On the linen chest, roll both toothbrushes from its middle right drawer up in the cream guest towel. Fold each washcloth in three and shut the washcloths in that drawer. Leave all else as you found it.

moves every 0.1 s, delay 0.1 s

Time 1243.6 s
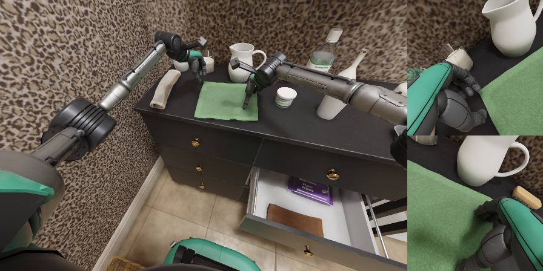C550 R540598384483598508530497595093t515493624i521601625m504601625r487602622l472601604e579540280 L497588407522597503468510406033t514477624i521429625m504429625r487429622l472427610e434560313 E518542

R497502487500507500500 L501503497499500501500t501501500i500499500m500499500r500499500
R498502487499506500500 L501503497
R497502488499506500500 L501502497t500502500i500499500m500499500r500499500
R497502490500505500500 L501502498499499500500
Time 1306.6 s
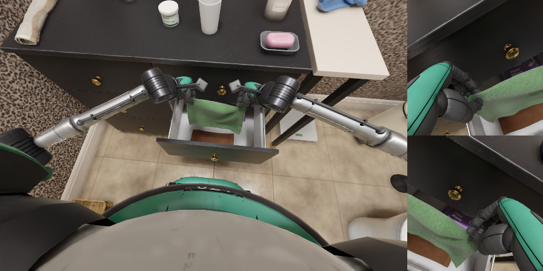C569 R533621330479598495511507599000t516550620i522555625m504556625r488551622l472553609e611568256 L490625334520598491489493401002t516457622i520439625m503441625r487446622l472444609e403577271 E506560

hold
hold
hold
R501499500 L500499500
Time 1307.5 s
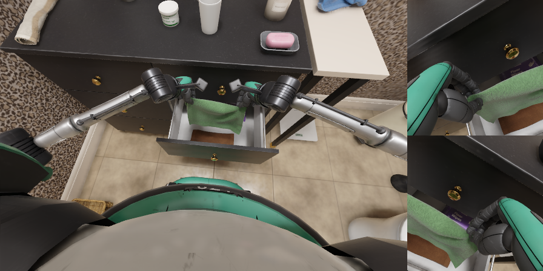C569 R533621330479598496511507599000t516550620i522555625m504556625r488551622l472553609e611568256 L490624334520598491489493401002t516457622i520439625m503441625r487446622l472444609e403577271 E506560

R499510499499499500500e495521494 L500510500499500500500e507520492
R499519499e491540488 L500520499e510535488
R498527499e489550486 L500527499e511543486
R499527500e488549487 L500527500e511543486
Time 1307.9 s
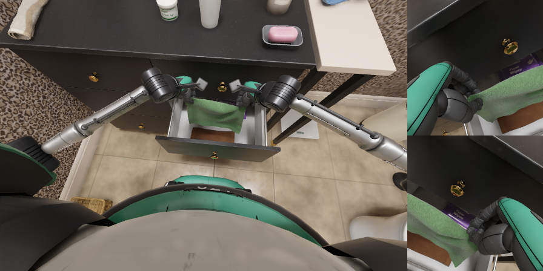C570 R533622328479598494510508599000t516550620i522555625m504556625r488551622l472553609e609571252 L490626332520598490489492401002t516457622i520439625m503441625r487446622l472444609e405579267 E506560

R499524500e487547488 L500524500e512541487
R499517500e488544489 L500518500e512539489
R499508500501500500500e488539492 L500509500e512535492
R499501501e489525493 L500501501e510521493
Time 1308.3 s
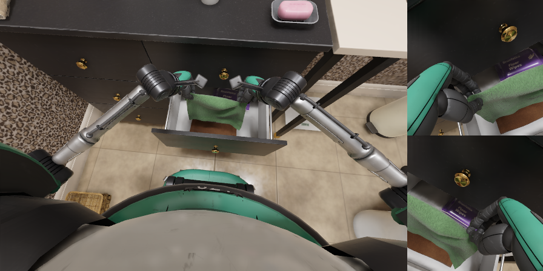C573 R532620323478598494510508599000t516550620i522555625m504556625r488551622l472553609e603579242 L489623327520597491489493401002t516457622i520439625m503441625r487446622l472444609e409585256 E506560

hold
L500497500
hold
hold
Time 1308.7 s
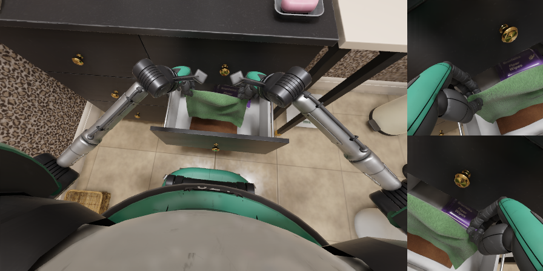C574 R532618322479598495510507599000t516550620i522555625m504556625r488551622l472553609e600583240 L489621327520598491489493401002t516457622i520439625m503441625r487446622l472444609e411589253 E506560

hold
hold
hold
hold
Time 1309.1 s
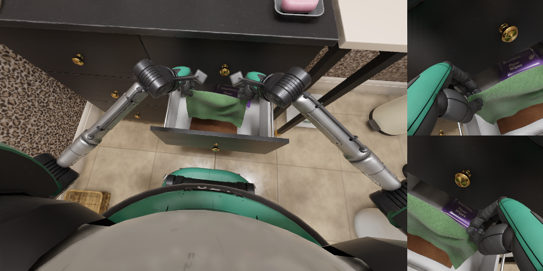C574 R532618322479598495510507599000t516550620i522555625m504556625r488551622l472553609e600583239 L489621326520598491489493401002t516457622i520439625m503441625r487446622l472444609e411589253 E506560

hold
hold
hold
hold
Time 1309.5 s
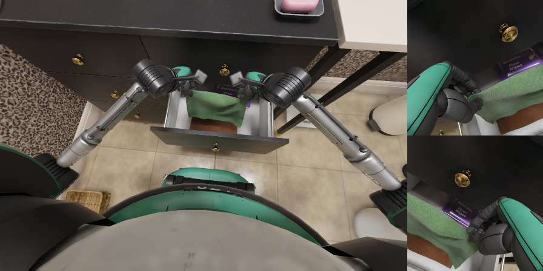C574 R532618322479598495510507599000t516550620i522555625m504556625r488551622l472553609e600583239 L489621326520598491489493401002t516457622i520439625m503441625r487446622l472444609e411589253 E506560

R500502500501500500500 L500503500501499500500
R500505501502500500500 L500506501502500500500
R501509502503499500500 L500510503503500500500
R501512504505499499500 L500512504504500500500
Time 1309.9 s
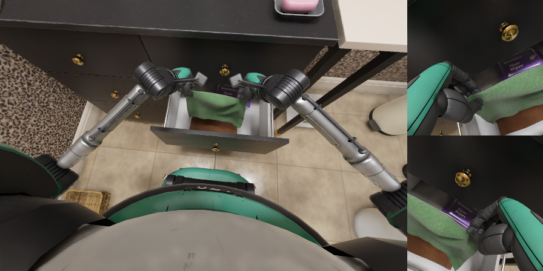C574 R532619322479598497510506599000t516550620i522555625m504556625r488551622l472553609e600584239 L489623327520598493489495401002t516457622i520439625m503441625r487446622l472444609e411589252 E506560

R501516505505500499500 L500515504505500499500
R501517505506500500500 L500517505506500499500
R501517506506500500500 L500518506506500500500m501508496
R501517506506499499500 L501518507506500500500
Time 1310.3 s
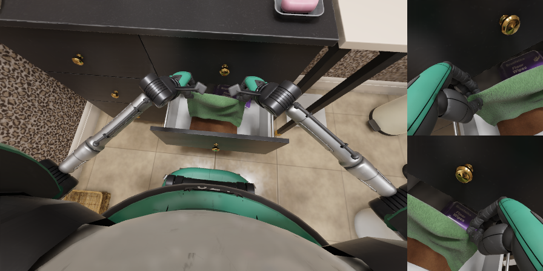C574 R533626325480598504510498600000t516550620i522555625m504556625r488551622l472553609e600584236 L489629329521598500489502401002t516457622i520439625m503441625r487446622l472444609e411589250 E506560

R500517507506499499500 L501517507506500499500
R501517508506500500500 L500517508505500499500
R501516509505500500500m501492496 L500517509505500500500
R501516511505500500500 L501516511505500500500
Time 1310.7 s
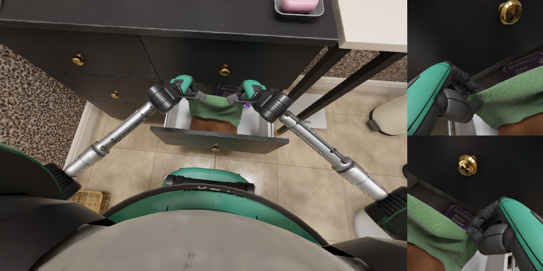C574 R533633329480597512509490599000t516550620i522555625m504556625r488551622l472553609e598586234 L489637333522597507489509401002t516457622i520439626m504441625r487446622l472444609e412590248 E506560

R501516511505499500500 L501516511505500499500
R501517508504499500500 L501516510504500499500t502478489
R501517504503500500500 L500518506503500500500
R500517501 L500518503
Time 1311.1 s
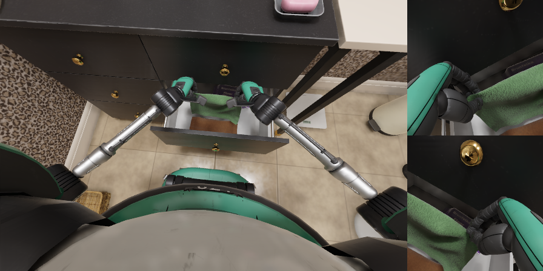C574 R534640333480597517508484598000t516550620i522555625m504557625r488551622l472553609e596588234 L490644337522597513489515402002t516456622i520439626m504441625r487446622l472444609e415592247 E506560

R500516498498501500500 L500517499498500500500
R500514495494501500500 L500515495495500500500
R500511489491501500500e503498505 L499512490492499501500
R499509485490501501500r500499500 L498510485490499501500
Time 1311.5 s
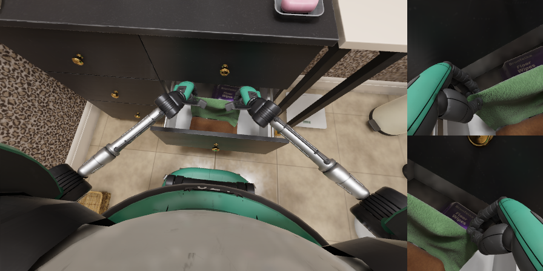C574 R533646332480597513509489599000t515551620i522555625m504556625r488551622l472553609e594589234 L490651336522597509489511401002t516456622i520439626m504441625r487446622l472444609e417593247 E506560

R499509484490501501500 L498509483490499501500
R499509485491500501500 L498509484491500501500
R499508486492500500500 L499509486491500501500e497498503
R499507488493500500500 L499508488492500501500e497498504
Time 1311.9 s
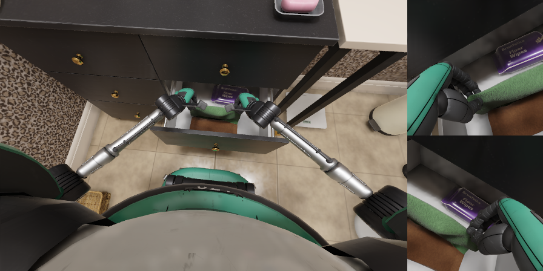C574 R533650325479598500510502599000t515551620i522555625m504556625r488550622l472553609e595588235 L489655329520598496490498401002t516457622i520439626m504441625r487446622l472444609e417592247 E506560

R499506491494500500500 L499506491494500501500
R500504494496500501500 L499504494496500500500
L500502497
R500500499499500500500 Lm501508497
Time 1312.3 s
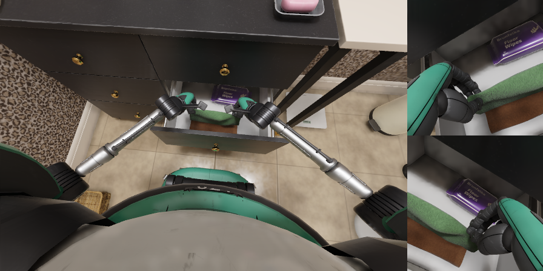C574 R532653321478597493510510599000t515550620i522555625m504556625r488550622l472553609e595588235 L489657326520597488490490401002t516457622i520439625m504441625r487446622l472444609e416592248 E506560

R500500500
hold
hold
hold
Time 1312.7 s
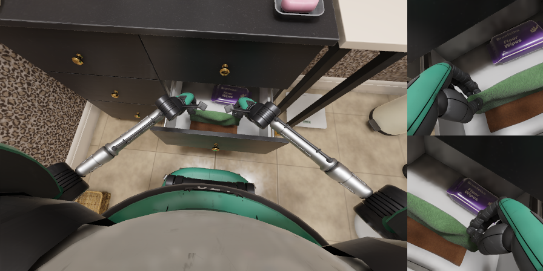C574 R532653321478597492510510599000t515550620i522555625m504556625r488550622l472553609e595588235 L489657325520597488490490401002t516457622i520439625m504441625r487446622l472444609e416592248 E506560

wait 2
R500501498499500500500 L500501498499500500500
R500503497498500500500 L499503497498500500500
R500505495497500500500 L499505495497500501500
R499506493496500500500 L499506493496500501500
R499509491495500501500 L500508492495500500500
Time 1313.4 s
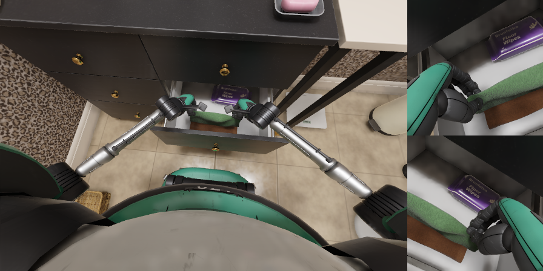C574 R532654319478597489510513599000t515550620i522555625m504556625r488550622l472553609e595588235 L488659324519597485490487401002t516457622i520439625m504441625r487446622l472444609e416592248 E506560

R499510491494500501500 L499510491494500500500
R499511491494500501500 L499511492494500501500
R500511492494500500500 L499511492494500501500
R500512492495500500500 L500511492495500501500
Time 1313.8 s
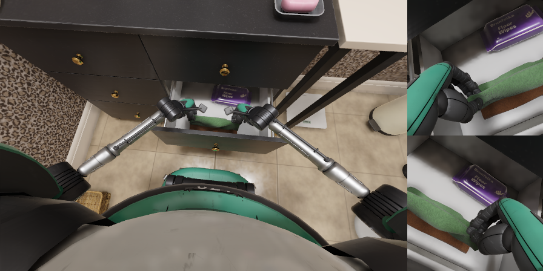C574 R532659315477595481509522597000t515550620i522555625m504556625r488550622l472553609e594588235 L488663320518596477490479403002t516457622i520439625m504441625r487446622l472444609e417592249 E506560

R499512493495500500500 L499512492495500500500
R500513493495501500500 L499513493495500500500
R500512494495501500500 L499513495495499501500
R500512496496500501500 L500511496495499501500
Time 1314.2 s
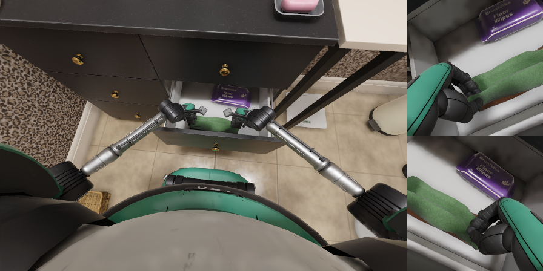C574 R532664312477594474510529595000t515550620i522555625m504556625r488550622l472553609e593589236 L488668317518594470490472405002t516457622i520439625m504441625r487446622l472444609e418593249 E506560

R500511498497500501500 L500510497496500500500
R500508499497500500500 L499508499497500500500
R500506500 L500506500498500500500
L500503500
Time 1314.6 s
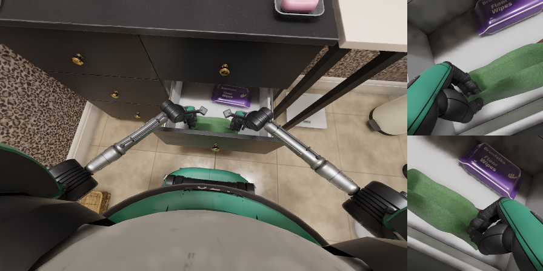C574 R531668311476592469510534594000t515550620i522555625m504556625r488550622l472553609e591590237 L488672316518592465491466406002t516457622i520440625m504441625r487446622l472444609e420593250 E506560

hold
R500499500
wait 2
R500501501 L500501501
R501503502499500500500 L500503502
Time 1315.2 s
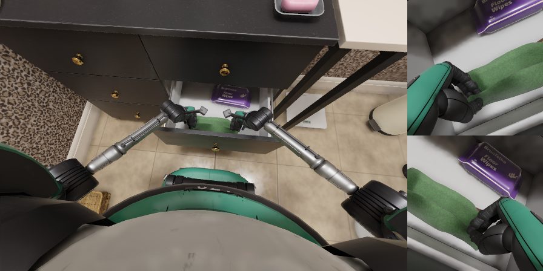C574 R531669311476592469510534594000t515550620i522555625m504556625r488550622l472553609e590590237 L488673316518592465491466406002t516457622i520440625m504441625r487446622l472444609e421594251 E506560

R501505504 L500504504499500500500
R501506506499500500500 L501505505
R500507507499500500500 L501505507498500500500
R501506509498500500500 L501505508
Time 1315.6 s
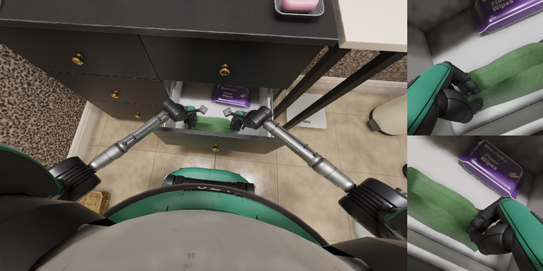C574 R532671313476592468509535593000t515550620i522555625m504556625r488550622l472553609e589591239 L488674317518592464491465407002t516457622i520440625m504441625r487446622l472444609e422594252 E506560

R501505511 L500503510498500500500
R502504512498500500500 L501503510498500500500
R502504512498500500500 L501503511498500501500
R501504512 L501504509498500501500
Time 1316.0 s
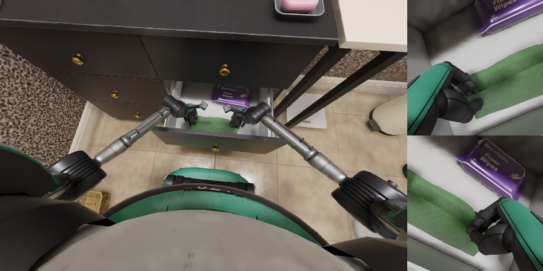C574 R532673317476591466509537592000t515551620i522554625m504556624r488550622l472553609e586591243 L488676321517591461491462408002t516457622i520440625m504441625r487446622l472444609e425594256 E506560

R502505512498500500500 L501504510498500500500
R502506512m500495498e494497515 L501505509498500500500
R502506512498500500500 L501506509498500500500
R501506510498501500500 L501507508498500500500
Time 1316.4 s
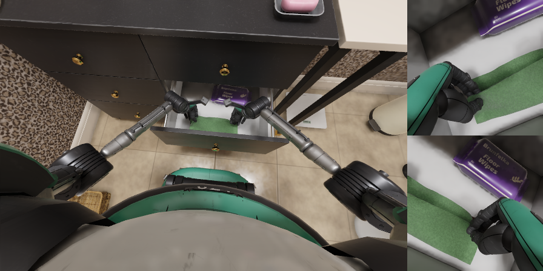C574 R533675322476590463509540591000t514552620i522554625m504553624r488550622l472553609e583591248 L489678325517589459491459409002t516457622i520440625m504441625r487446622l472444609e429594260 E506560

R501507510498501500500l500499500 L500507508498500500500
R502508510498500500500r500501500l501500500 L500507508498500501500
R502509509498500500500 L501508508497500501500
R502509508498500500500r500500499 L501508506
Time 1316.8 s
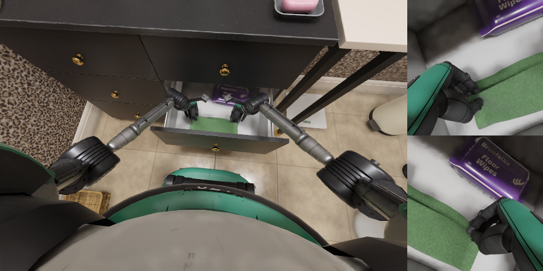C574 R533679326475588460509543590000t514552620i522554625m504553624r488550622l472552609e579590254 L489681328516588456491457410002t516457622i520440625m504441625r487446622l472444609e433593265 E506560

R501508506498500500500r500499500l500499500 L500508505498500500500
R500507505 L500507504
R501506504499500500500r500501500l499500500 L501505503499500500500
R501504503r500501500 L500503501t502477489
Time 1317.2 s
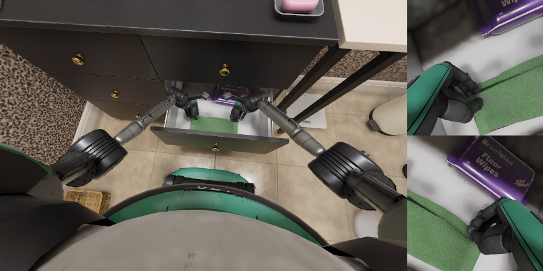C574 R533682328475587457509546588000t514552620i522554625m504553624r488550622l473552609e575589258 L489685330516587453491454412002t516457622i520440625m504441625r487446622l472444609e437592268 E506560

hold
L500501500
R500500499 Lm500508496
L500500500
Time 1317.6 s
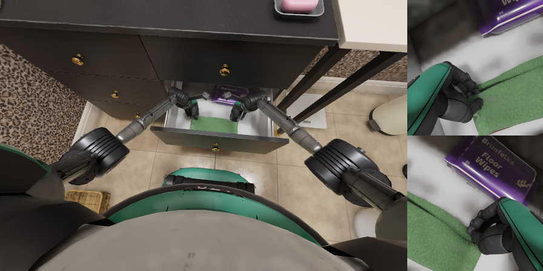C574 R533683329475586456508547588000t514552620i522554625m504553624r488551622l472553609e573589260 L489686331516587452491453412002t516457622i520440625m504441625r487446622l472444609e439592269 E506560

hold
Rr500499500
hold
L499500499
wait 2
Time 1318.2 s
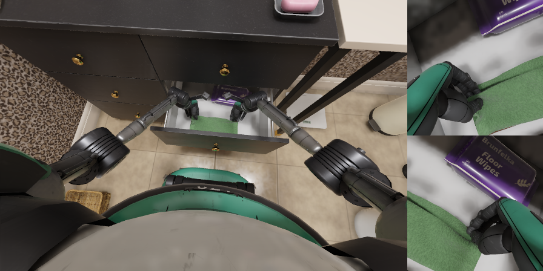C574 R533684329475587457508547588000t514552620i522554625m504553624r488550622l472553609e573589259 L489686331516587453491453412002t516457622i520440625m504442625r487446622l472444609e438592269 E506560

L500500500
hold
R500500501503500500500t504514493i498486494r500501500 L500500501502500500500t501483493i501514496m500506498
R499500501507500499500t502503499i498492497m500499500r500504500l500503500 L500500501507500499500t501488495i501511496m500505498
R499499501510500499500t501487503i499502499m500506501r500507500l500508500 L500499501511500499500t500490496i500510496m500504498
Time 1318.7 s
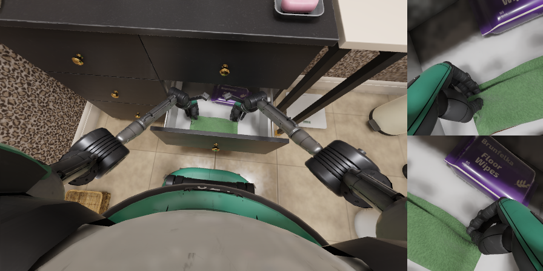C574 R533684329475588459509544589000t515551620i523554625m504553624r488551622l472553609e574589259 L489686331516588454491455411002t517457622i521440626m504441625r487446622l472444609e438592269 E506560

R499498502512500499500t500481504i500507500m500509501r500507499l500508500 L500498502512500499500t499498499i499506498m501502499r500496500l500496500
R500498502512500499500t500484504i500505500m500507501r500507500l500506500 L501498503512500499500t498508502i500500499m501497500r500492500l501493500
R500498502511500499500t500486502i499509501m500508501r500509500l500507500 L501498504511500499500t498514502i500495500m500493500l500492500
R499497503509500500500t500493501i499505501m500504501l500506500 L500496503509500499500i500496500m500495500r500493500l500492500
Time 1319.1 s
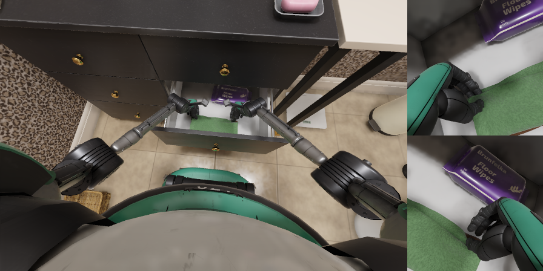C574 R534683331477594474510529595011t515534624i522560625m504561625r488559621l472561609e577591253 L489686332517594470491471405008t516462624i521440625m504439625r487441622l473439609e434594263 E506560

R500495502506500500500t500492500i499507500m500506500r500508500l500508500 L500494503507500499500t499512500i500493500m500493500r500491500l500491500
R500492502505500500500t500497500i500503500m500502500r500504500l500504500 L500492501505500499500t500504500i500497500m500498500r500495500l500495500
R499488501505500500500t500496500i500503500m500504500r500504500l500504500 L500488501505500499500t500503500i500496500m500497500r500495500l500496500e490500495
R499487499504499500500i500502500 L499487500504500500500l500498500
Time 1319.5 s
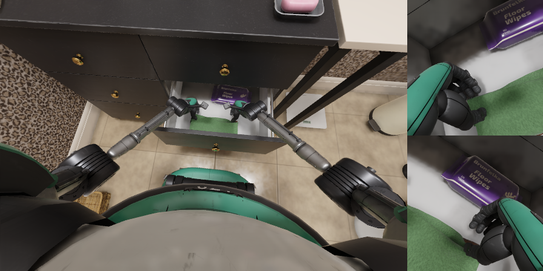C574 R534681332477596483510520598025t515527624i521567625m504567625r488568621l472569609e579592249 L489683334519596479490480402027t515474624i521433625m504433625r487433622l473431609e432595259 E506560

R501488496l500502500 L499488498
R502486493501500500500 L497486497501500500500t500501500m500499500r500499500l500499500
R503482490l500501500 L496482495501500500500m500499500l500499500
R502479488501500500500i500501500m500501500r500501500l500501500 L495478494502500500500t501501500i500499500m500499500r500499500l500499500
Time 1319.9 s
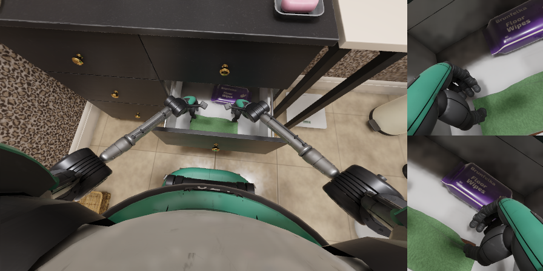C574 R534675331478597486510516598029t514525624i521569625m504569626r488569621l472571609e583592245 L488677333519597482490484402029t514475624i521431625m504431625r487430622l473429609e427594257 E506560

R503477488502500500500 L495477494
R503480489 L495480494501500499500
R502485492501500500500t501499500e512495494 L496485496501500499500t500501500
R501491496 L497491497
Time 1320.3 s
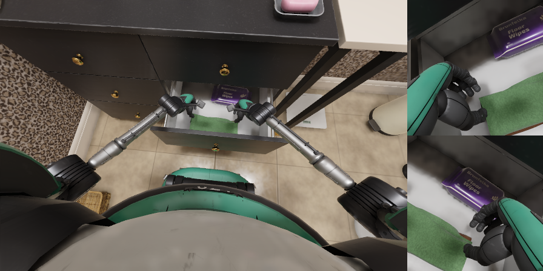C574 R536666326478597489510514599030t514525624i521570625m504570626r488570621l472572609e589591239 L486669331519597484490486401031t515476624i521430625m504430625r487430622l473428609e421593253 E506560

R501496498
hold
hold
hold
hold
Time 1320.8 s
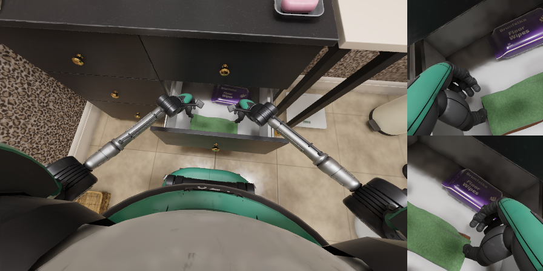C574 R536665325478597489510514599031t515524624i521570625m504570626r488570621l472572609e591590238 L486667330519597485490486401031t515476624i521430625m504430625r487430622l473428609e420593252 E506560

hold
hold
R500500500
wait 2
R501495498t500499500i500501500r500501500l500501500 L499494498t500501500m500499500r500499500l500499500
R502488496t500498500i500502500m500502500r500502500l500503500 L498487496t500502500i500498500m500498500r500498500l500497500
R503479493501500501500l500502500 L497478494501500499500m500498500
R503472492t500498500i500502500m500502500r500502500l500502500 L497472493t500502500i500498500m500498500r500498500
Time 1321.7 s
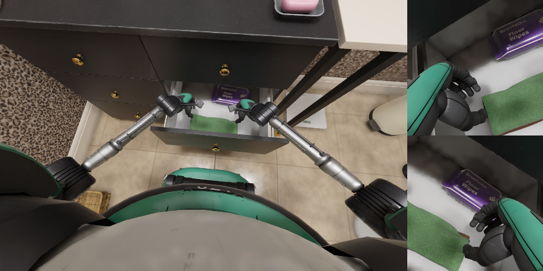C574 R537663325478597489510513599033t515523624i521571626m504570626r488571621l472573609e592589238 L486665330519597485490486401033t515477624i521430625m504430625r487429622l473427609e418593251 E506560

R503466493501500501500 L496465494501500499500
R502462495501500501500 L497461494501500499500e483492497
R502460496 L497459496e484491500
R502459497501500500500 L498459496501500500500e486492501
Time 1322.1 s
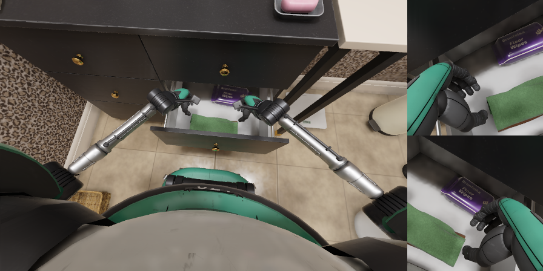C574 R538649322477597491510511599036t515521624i521573626m504572626r488573621l472575609e599586234 L484651327521597487490489401036t515479624i521428625m504428625r487427622l473425609e412590249 E506560

R501459498501500500500 L498458497501500500500
R501459498501500500500 L499459497501500500500
R500462499 L499462499
R501467499 L499467499501500500500
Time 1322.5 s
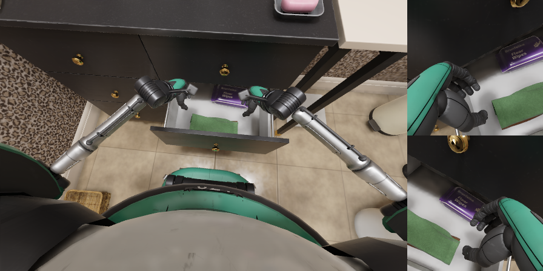C574 R538632321477597493510509599036t515521624i521573626m504572626r488573621l472575609e604582234 L483634326521597489491490401036t515479624i521428625m504428625r487427622l473425609e407587249 E506560

R500475499500500500500 L499475500
R500483500 L500482500
R500491500 L500490500
hold
